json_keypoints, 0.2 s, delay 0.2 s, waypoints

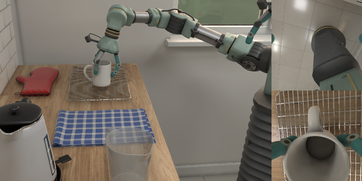R 452 -717 1005, 28 -13 -95, -95 -21 -25, 72, tips 0 -41 146, 39 22 146, -40 23 146. L 452 -46 1257, 0 0 -100, 0 -100 0, 142, tips 0 82 147, 71 -41 147, -71 -41 147. Camera 1346 144 1494, -72 -55 -42, -61 79 3
{"right": {"points": [417.9, -701.4, 1118.6, 495.3, -707.1, 1016.2, 408.4, -726.1, 992.9], "thumb": [0.0, -41.3, 145.6], "index": [38.6, 21.9, 146.2], "middle": [-40.0, 23.2, 146.2]}, "left": {"points": [452.4, -45.5, 1376.7, 452.3, -126.6, 1256.7, 451.9, 35.5, 1256.7], "thumb": [0.0, 82.0, 146.6], "index": [71.1, -41.0, 146.5], "middle": [-71.1, -41.0, 146.5]}}

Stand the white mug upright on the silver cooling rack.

{"right": {"points": [416.1, -701.8, 1101.8, 486.5, -709.1, 997.4, 413.1, -725.0, 977.9], "thumb": [0.0, -19.1, 139.3], "index": [5.6, 2.7, 134.1], "middle": [-7.8, 6.7, 136.1]}, "left": {"points": [451.6, -45.2, 1376.3, 451.7, -126.3, 1256.4, 451.3, 35.8, 1256.3]}}
